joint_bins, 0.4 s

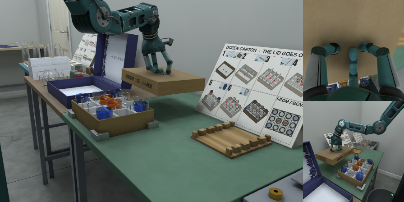R joints -9 25 75 13 -69 135, 578 68 147, 7 -24 -97, -66 -74 14, 34, tips 0 -32 148, 23 14 152, 14 -8 127. Torso joints 826. Base. Camera -221 -672 363, 69 67 -28, 70 -71 0

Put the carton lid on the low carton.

128 129 105 130 150 122 59 128 128 128 128 128 128 128 128 128 128 128 128 128
